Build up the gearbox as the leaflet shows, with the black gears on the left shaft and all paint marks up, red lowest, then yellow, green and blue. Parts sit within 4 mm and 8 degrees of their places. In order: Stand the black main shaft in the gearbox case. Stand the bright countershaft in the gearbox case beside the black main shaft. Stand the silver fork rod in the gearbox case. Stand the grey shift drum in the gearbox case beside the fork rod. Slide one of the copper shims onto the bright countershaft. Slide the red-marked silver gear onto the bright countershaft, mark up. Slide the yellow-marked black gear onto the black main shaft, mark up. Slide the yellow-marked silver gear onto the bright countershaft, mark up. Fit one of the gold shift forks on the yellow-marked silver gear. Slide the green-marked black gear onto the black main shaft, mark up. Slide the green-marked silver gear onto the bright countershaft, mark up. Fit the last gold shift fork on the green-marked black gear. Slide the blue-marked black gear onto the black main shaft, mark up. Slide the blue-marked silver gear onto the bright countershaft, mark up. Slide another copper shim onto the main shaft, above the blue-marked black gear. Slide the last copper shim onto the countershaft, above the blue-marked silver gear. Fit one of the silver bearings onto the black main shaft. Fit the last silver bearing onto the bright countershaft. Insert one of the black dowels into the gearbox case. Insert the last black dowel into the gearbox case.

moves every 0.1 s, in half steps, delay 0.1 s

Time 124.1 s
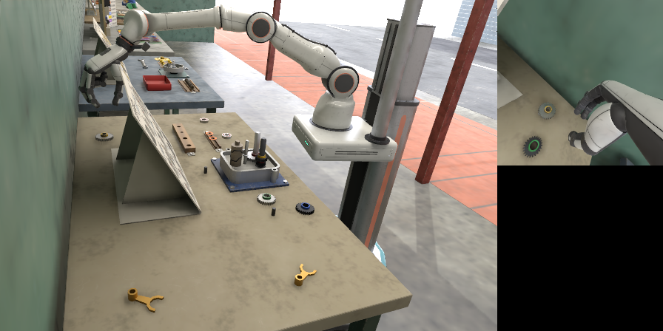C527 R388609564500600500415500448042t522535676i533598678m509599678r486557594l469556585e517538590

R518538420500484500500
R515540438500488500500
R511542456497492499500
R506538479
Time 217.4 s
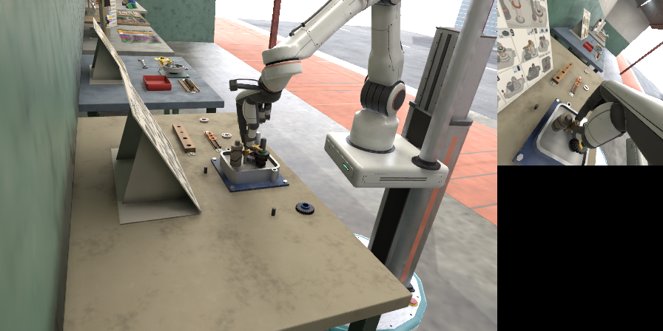C527 R511607500503600504467497594002t522549676i523581678m510564589r485561579l469559573e596496527

R501502502501492502500
R501500502498494501500
R501498504500494500500
R501498504500494500500
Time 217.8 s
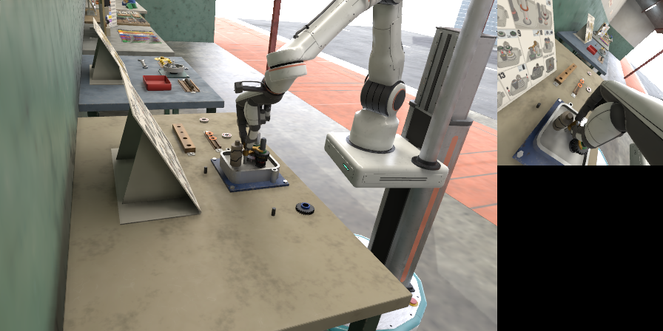C527 R511608500501600504461497592002t522549676i523581678m510564589r485561579l469559573e597495528

hold
R501500502
R501500502500504500500
R501500502500506500500
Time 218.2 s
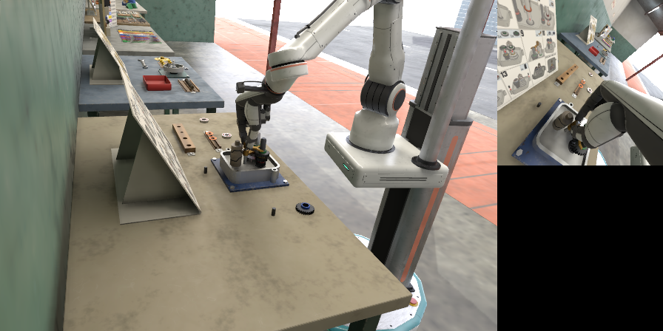C527 R512608501501600504459497591002t522549676i523581678m510564589r485561579l469559573e598495529

R501498502500508500500
R501498502500508500500
R501498502500508500500
R501500502500506500500
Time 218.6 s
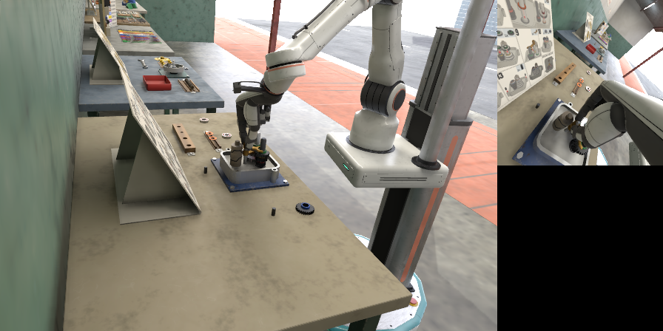C527 R511608501502600504463497593002t522549676i523581678m510564589r485561579l469559573e596495528

R501500502500504500500
R503498501500504500500
R503498501498500501500
R503500501498494501500
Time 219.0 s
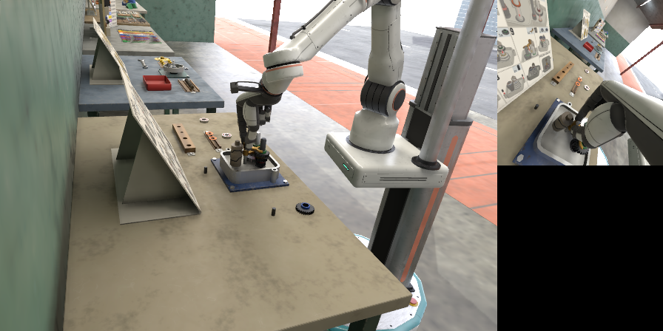C527 R511608501502600504467497594002t522549676i523581678m510564589r485561579l469559573e595496527

R501498504500492500500
R501498502500492500500
R501498502500494500500
R503498501500494500500
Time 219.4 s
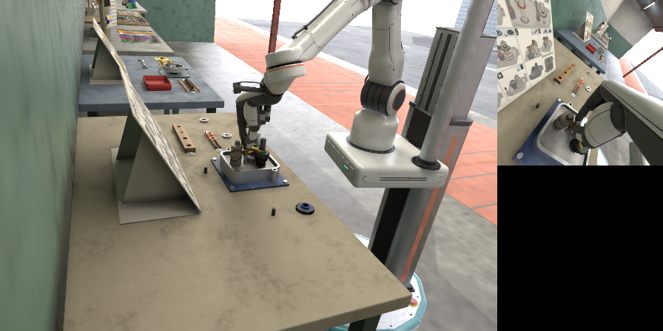C527 R511608500502600504463497593002t522549676i523581678m510564589r485561579l469559573e596495528

R501498502500492500500
R501498502500494500500
R501500504
R501500504500504500500
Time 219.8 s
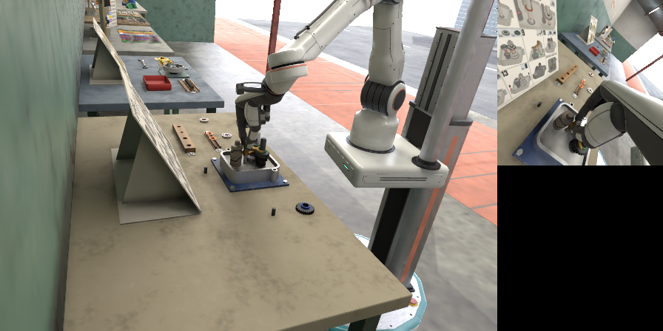C527 R511608500502600504458497591002t522549676i523581678m510564589r485561579l469559573e597495528

R501500502498506501500
R501500502498508501500
R503502503
R503504501
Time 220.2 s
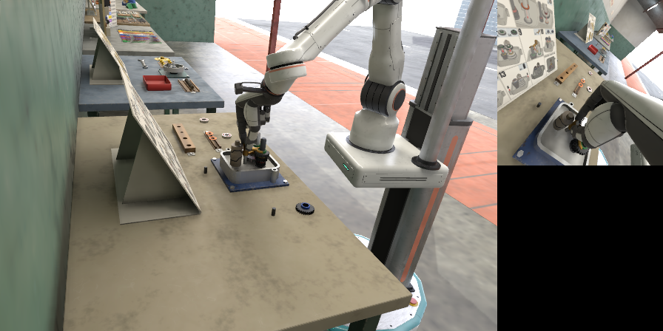C527 R511609501502600504462497592002t522549676i523581678m510564589r485561579l469559573e597495528

R503504501
hold
hold
hold
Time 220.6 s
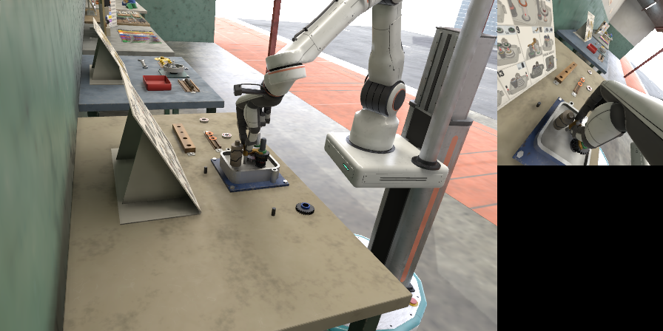C527 R512610501502600504462497593002t522549676i523581678m510564589r485561579l469559573e596495528

Rt501512496i502489496
Rt499500500i500499500
Rt500499500i500501500
Rt501498500i500501500
Rt501498500i500502500
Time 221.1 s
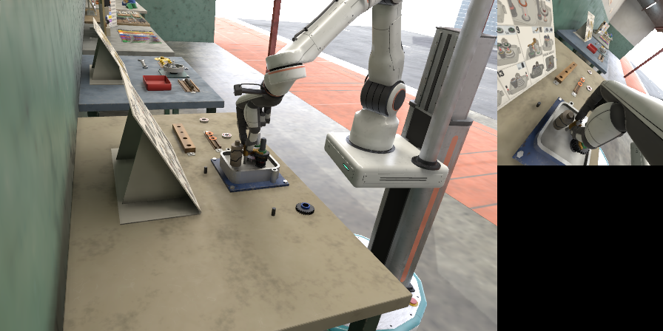C527 R512610501502600503462497593005t522547676i523583678m510564589r485561579l469559573e596495528

Rt501498500i500502500
Rt500496500i499507500m500497504r500500504l500499502
Rt499497500i499506500m500499505r500498505l501497508
Rt499499500m499499511r500497510l500499506
Rm499501507l500499503
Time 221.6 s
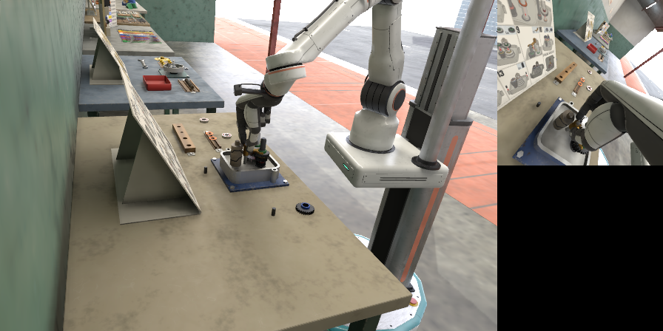C527 R512610500502600503462497593011t522543676i522588678m510562593r486560583l469558575e596495528

R501490502500502500500m499500504r500500505l501500502
R503476501m500500503r500500503l501500503
R507454496500506500500m500500503r500500503l501500502
R513436489498514501500m500500503l500500502
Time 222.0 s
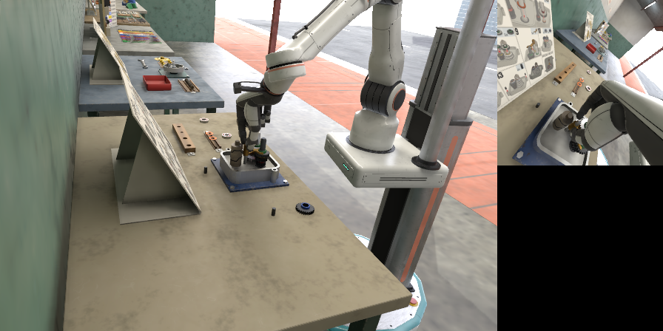C527 R512608500502600504463497593011t522544676i522590678m509562599r486558591l469557580e597495528

R518432484496522501500m500500503r500499502l500500502
R521444480496524501500m500500503
R518466484496520501500m500500503l501499502
R511494490498514501500
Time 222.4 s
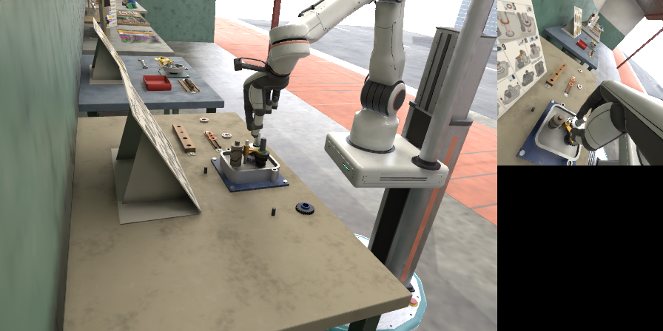C527 R515594497500600501477499597011t521544676i522590678m509562604r486557593l469557583e599494529

R507510496
hold
hold
hold
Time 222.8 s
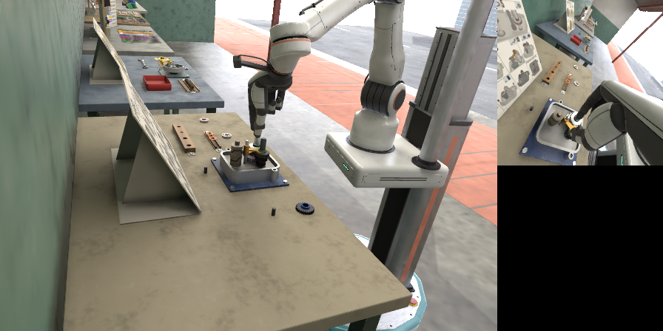C527 R517595495500600501483499598011t521544676i522590678m509562605r486557594l470556584e599495528

Rt500498501i500503501
Rt499486503i498517503
Rt499465503i498538502
Rt500455500i499544499
Rt501457496i501540495
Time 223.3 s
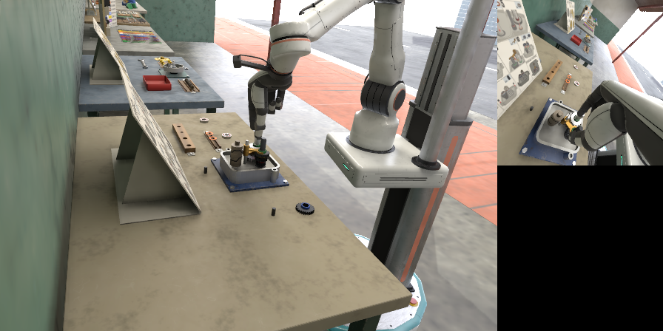C527 R517595495500600500483500598024t521536679i521601681m509562605r486557594l470556584e599495528

Rt501472495
hold
Rt500495499
hold
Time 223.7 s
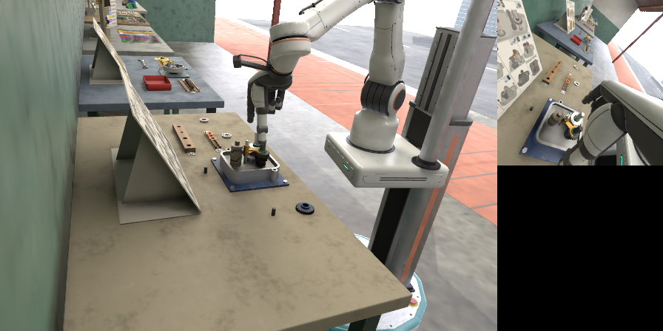C527 R517595495500600500483500598098t521485675i521647677m509562605r486557594l470556584e599495528

hold
hold
hold
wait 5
R507480496498502501500t500508501i500497501
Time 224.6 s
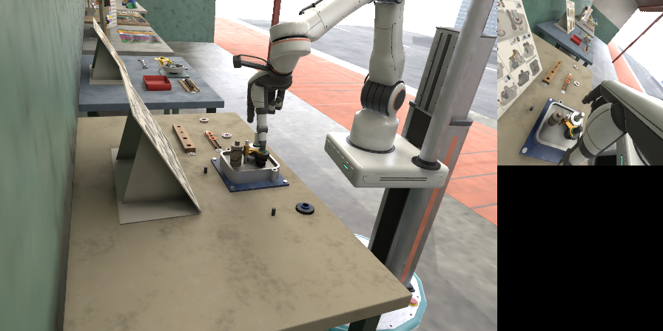C527 R517595495500600500483500598099t521484675i521647677m509562605r486557594l470556584e599495528

R518466485498506501500t500513501i500491501
R539478464501510502500t500515501i500488501
R556508441501514502500t500513500i500489500
R567534429500516500500t500513500i500489500
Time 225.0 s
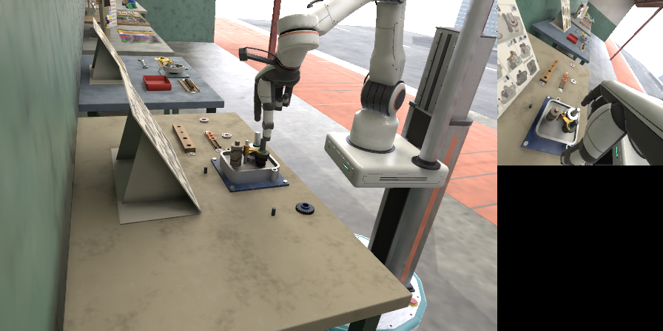C527 R520590491499600500487500599082t522497676i521637678m509562605r486557594l470556584e600494528

R567548429500516500500t500513500i500488500
R566556433500516500500t500514500i500488500
R566560433500516500500t500512499i500488500
R562558435497516499500t500510496i500488496
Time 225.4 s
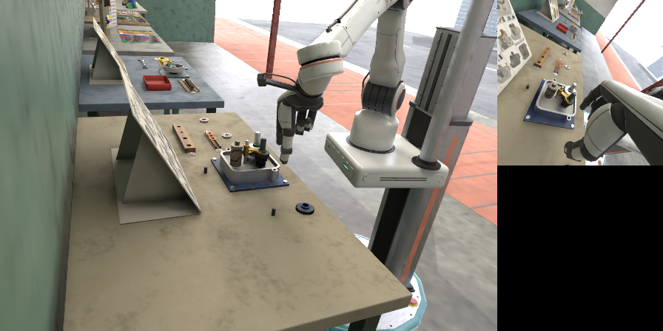C527 R536601474497600502500498600055t522515677i521621678m509562605r486557594l470556584e599498518

R561562435497514499500t500509490i500488489
R557568443498512501500t501509483i501488482
R550574449498512501500i500496491
R536572463497510499500t501503491i501497492
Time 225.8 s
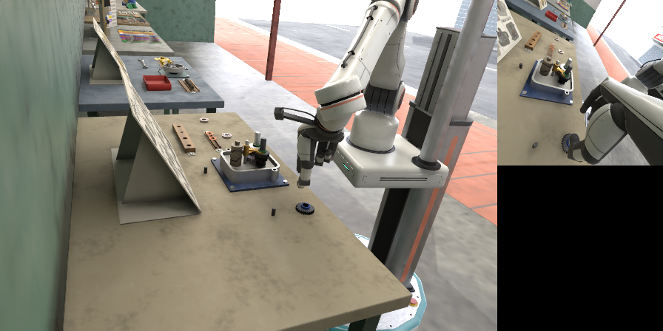C527 R548615460496600503510497599033t522529663i522604663m509562605r486557594l470556584e597504506

R524566477t501504495i501497496
R512550492495502497500t500501498i501498496
R504534499
R501516502t500498501
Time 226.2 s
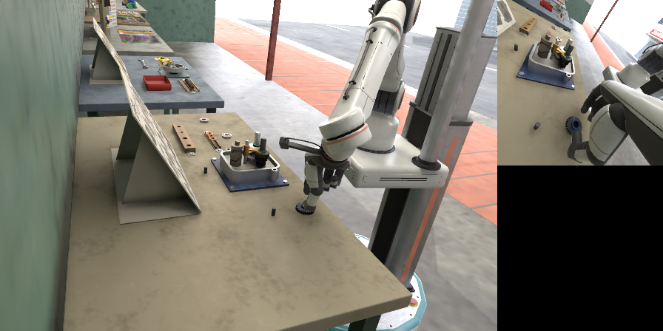C527 R552628455497600502514498599029t523532656i523602658m509562605r486557594l470556584e595510498

hold
hold
hold
hold
hold
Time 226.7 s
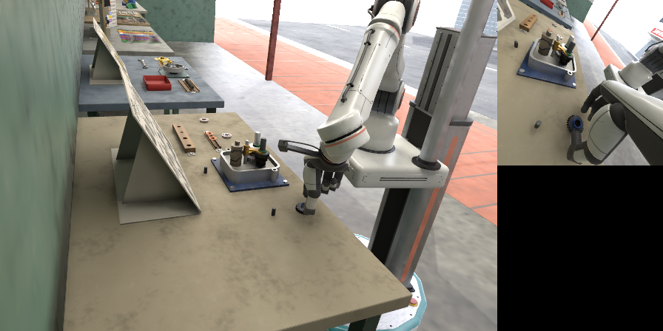C527 R552630455497600501514499599031t523530657i523602658m509562605r486557594l470556584e595511498

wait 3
R501514502503500501500
R501528502
R503528501
R501518502
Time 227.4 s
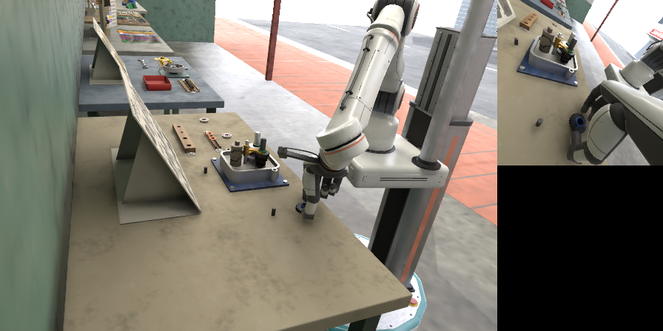C527 R552634455497600503514498599031t523530657i523602658m509562605r486557594l470556584e594513496

R501508502
Rt499500500
Rt499500501
hold
R501504504t500503499i500497499
Rt501505498i501495498
hold
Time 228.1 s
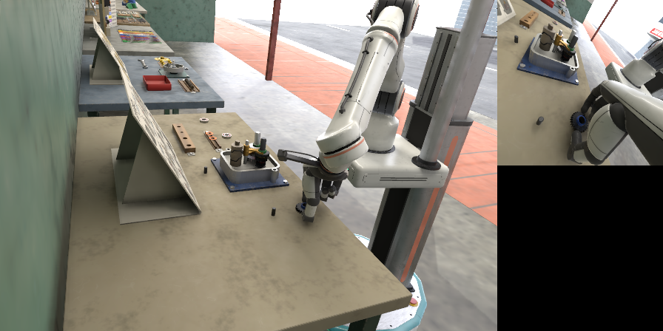C527 R552635455497600502514498599030t523531656i523602658m509562605r486557594l470556584e594513495

Rt500499501i500501500
Rt500505500i500495499m500500498r500501498l500500499
Rt501512498i502489497m500499495r500500496l501500496
Rt501518495i503483494r500500496
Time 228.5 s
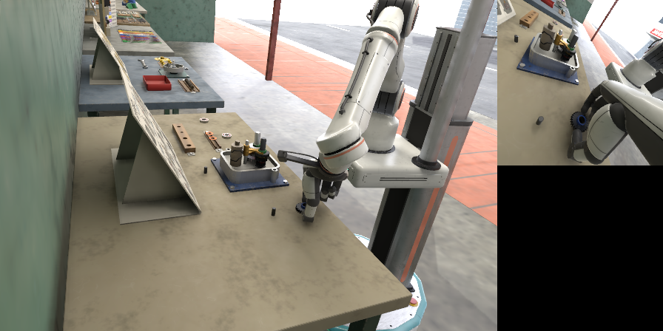C527 R552635455497600502514498599026t523533655i523599656m509562604r486557593l470556584e594513495

Rm500500495r500500496l501501496
Rt502519493i503482493m500500495r500500496l501501496
R501498502r500501496
Rm500500496r500501496l500501497
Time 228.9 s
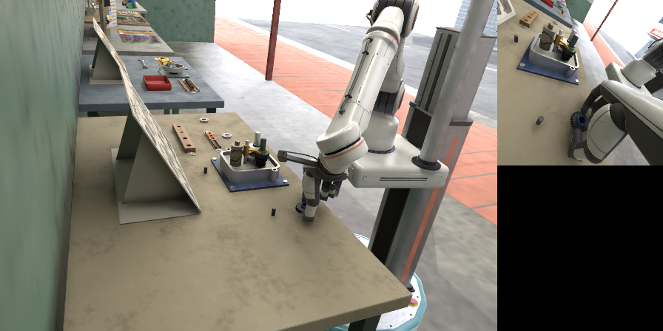C527 R552635455497600502514498599024t523535655i524598656m509562598r486557588l470557579e594513495

Rm500500496r500501496l500501497
R499496504
R499492504m500500496r500501496l500501497
R501488502
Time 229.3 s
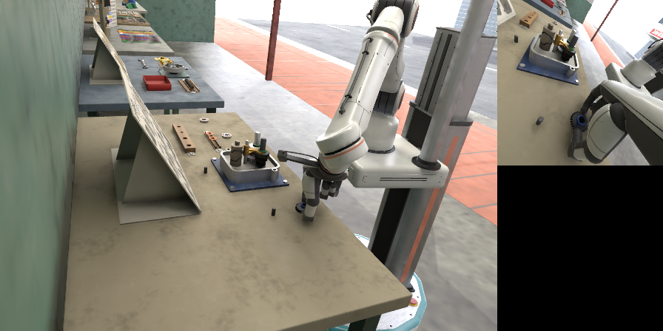C527 R552635455497600503514498599024t524535655i524598656m509562593r486558583l470558575e594513495

R501482502m500501497r499502498l500501498
R501478502
R501476502m500502498r499502499
R502478499
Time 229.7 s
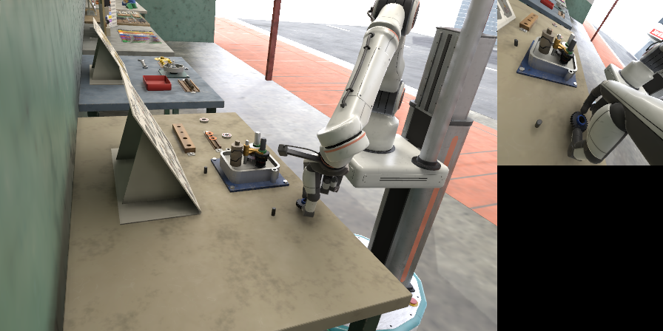C527 R552631455497600503514498599024t524535655i524598657m509563590r486559580l469559573e595512497

R503484501
R501494502
hold
hold
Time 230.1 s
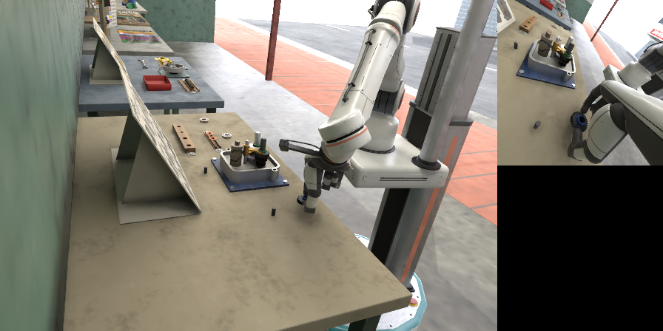C527 R552629455497600502514498599025t524535655i524598657m509564589r485560580l469559572e595511498

R498476507
R492450515500502500500
R478430535502508499500
R466428556502512499500
